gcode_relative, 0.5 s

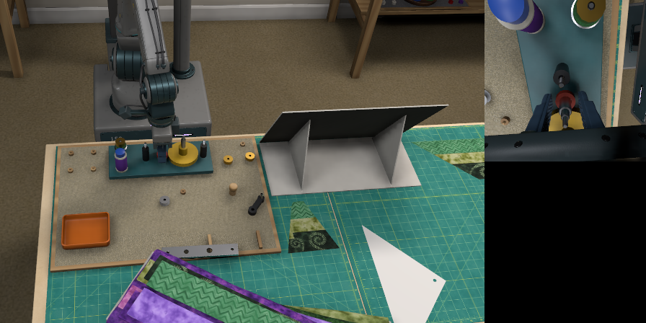R 370 52 50, 0 0 -100, -100 0 0, 36. Base. Camera 1443 -17 1223, -65 18 -74, 16 98 9

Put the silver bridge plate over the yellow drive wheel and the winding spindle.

G91 G1 X36.4 Y7.5 Z64.1 A0.5 B0.7 C-1.1 S39.9
